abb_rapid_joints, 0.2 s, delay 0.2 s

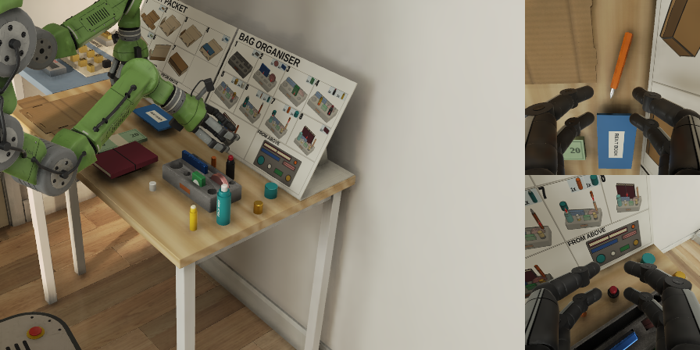R joints -27 -15 49 77 117 89 -70, 600 -101 117, 72 -29 -63, -37 -93 1, 27, tips 18 -22 146, 18 22 147, -18 22 146, -18 -22 146. L joints 17 9 55 41 131 133 -62, 557 342 70, 0 -1 -100, 100 8 0, 45, tips 18 30 146, 18 -30 146, -18 -31 147, -18 30 147. Torso joints 637. Base. Camera -134 -1261 878, 50 69 -53, 83 -56 6
T_ROB_R: MoveAbsJ [-26.7,-15.4,49.0,77.2,116.6,89.2,-70.2], vmax, fine, tool0;
T_ROB_R: g_MoveTo 27.3;
T_ROB_R: Set_thumb [18.4,-21.7,146.4];
T_ROB_R: Set_index [18.4,21.6,146.6];
T_ROB_R: Set_middle [-18.4,21.5,146.2];
T_ROB_R: Set_ring [-18.4,-22.0,146.4];
T_ROB_L: MoveAbsJ [17.1,8.8,55.5,41.0,131.4,133.2,-61.7], vmax, fine, tool0;
T_ROB_L: g_MoveTo 44.7;
T_ROB_L: Set_thumb [18.4,30.5,146.5];
T_ROB_L: Set_index [18.4,-30.2,146.4];
T_ROB_L: Set_middle [-18.4,-30.7,146.6];
T_ROB_L: Set_ring [-18.4,30.3,146.8];
Set_torso [637.4];
Set_base [0.0,0.0,0.0];

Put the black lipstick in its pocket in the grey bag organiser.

T_ROB_R: MoveAbsJ [-25.0,-14.0,44.8,75.3,119.9,82.0,-66.3], vmax, fine, tool0;
T_ROB_R: g_MoveTo 27.7;
T_ROB_R: Set_index [18.4,22.1,145.9];
T_ROB_R: Set_middle [-18.4,21.6,146.2];
T_ROB_R: Set_ring [-18.4,-22.0,146.3];
T_ROB_L: MoveAbsJ [17.0,10.8,49.2,47.6,128.1,137.5,-23.8], vmax, fine, tool0;
T_ROB_L: g_MoveTo 44.8;
T_ROB_L: Set_thumb [18.4,30.7,146.5];
T_ROB_L: Set_index [18.4,-30.4,146.3];
T_ROB_L: Set_middle [-18.4,-30.8,146.5];
T_ROB_L: Set_ring [-18.4,31.0,146.6];
Set_base [0.1,-0.1,0.0];
